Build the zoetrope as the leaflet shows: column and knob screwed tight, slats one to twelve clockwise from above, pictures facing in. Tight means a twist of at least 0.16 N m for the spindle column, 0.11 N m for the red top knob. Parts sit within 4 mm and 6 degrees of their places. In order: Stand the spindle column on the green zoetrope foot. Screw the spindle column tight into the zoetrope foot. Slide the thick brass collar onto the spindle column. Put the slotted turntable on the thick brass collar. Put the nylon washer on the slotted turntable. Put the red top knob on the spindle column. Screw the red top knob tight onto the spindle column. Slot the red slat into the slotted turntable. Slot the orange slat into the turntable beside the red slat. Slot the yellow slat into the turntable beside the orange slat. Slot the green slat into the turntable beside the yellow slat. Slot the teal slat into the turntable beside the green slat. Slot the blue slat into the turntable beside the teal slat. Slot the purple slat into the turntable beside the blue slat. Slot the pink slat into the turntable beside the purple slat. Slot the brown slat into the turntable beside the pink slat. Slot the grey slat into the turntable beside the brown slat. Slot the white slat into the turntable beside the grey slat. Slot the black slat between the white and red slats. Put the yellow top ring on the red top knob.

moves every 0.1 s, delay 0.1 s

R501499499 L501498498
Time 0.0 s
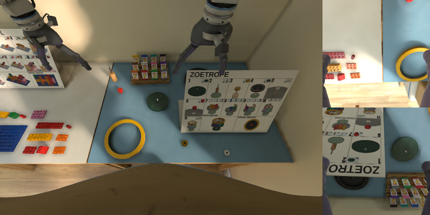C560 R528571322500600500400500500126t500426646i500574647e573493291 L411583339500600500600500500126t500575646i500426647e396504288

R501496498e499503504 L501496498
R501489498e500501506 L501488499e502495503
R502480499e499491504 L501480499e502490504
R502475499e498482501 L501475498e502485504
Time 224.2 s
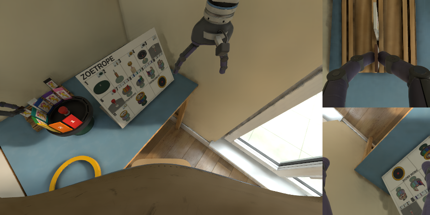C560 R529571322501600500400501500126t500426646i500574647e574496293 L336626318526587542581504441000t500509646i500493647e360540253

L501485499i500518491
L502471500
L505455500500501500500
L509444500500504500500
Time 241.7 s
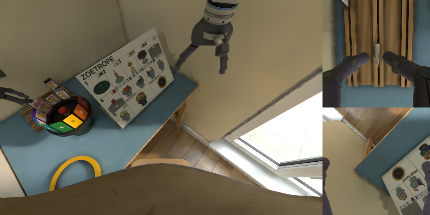C560 R529571322501600500400501500126t500426646i500574647e574496293 L345621329517594531581504441017t500517646i500483646e364535264

L502508499
L502506498t500496500i500505500
L502502499t500496501i500505500
L502500498t500496501i500505500
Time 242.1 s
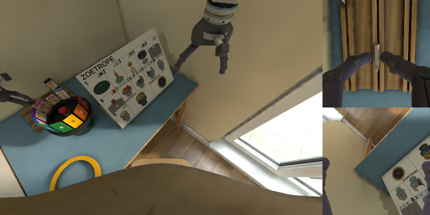C560 R529571322501600500400501500126t500426646i500574647e574496293 L345625329517594531581504441009t500513645i500488647e365538265

Lt500496500i500505500
Lt500494500i500505500
L501498499t500497498i500504498
Lt500493496i500511494
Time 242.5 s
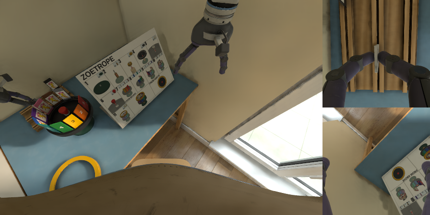C560 R529571322501600500400501500126t500426646i500574647e574496293 L345626329517594531581504441001t500509647i500491647e365538265

Lt500489494i500517491
L501494498i500517491
L501482498t500489495i500516492
L503467498500501500500
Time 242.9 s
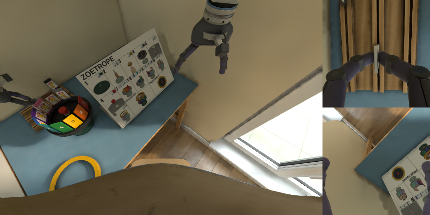C560 R529571322501600500400501500126t500426646i500574647e574496292 L345626329517594531581504441000t500508646i500493646e365538265

L510453499500505500500
L520446500500510500500
L535445500499518500500
L546449500499524500500
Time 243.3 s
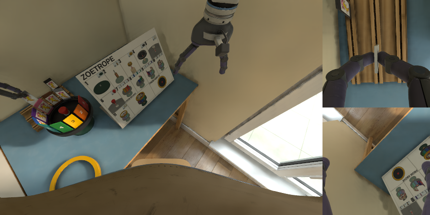C560 R529571322501600500400501500126t500426646i500574647e574496293 L348609329519593530577505436000t500508646i500493646e363530262

L553454501499528500500e510473511
L556457502499530500500
L557459502499531500500e519470520
L556462502499530499500e524468523
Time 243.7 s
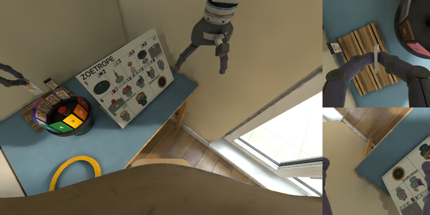C560 R529571322501600500400501500126t500426646i500574647e574496293 L369589330528594521547506412000t500508646i500493646e366519264

L555461501499529499500e528466523
L552465500499528499500e531467522
L546478499499525500500e528477520
L537496500500520500500e520491518
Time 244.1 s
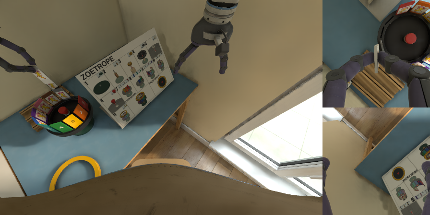C560 R528571322501600500400501500126t500426646i500574647e573496292 L391574331534594507508505400000t500508646i500493646e375505271

L525520499500514499500
L515539498500509499500
L506548498
L502547498
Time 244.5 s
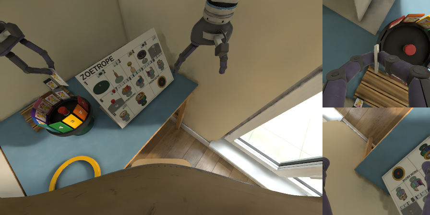C560 R528571322501600500400501500126t500426646i500574647e573496292 L402581331534594499485504401000t500508646i500493646e378507276

L501538498
L500524498e496520504
L500511498
hold
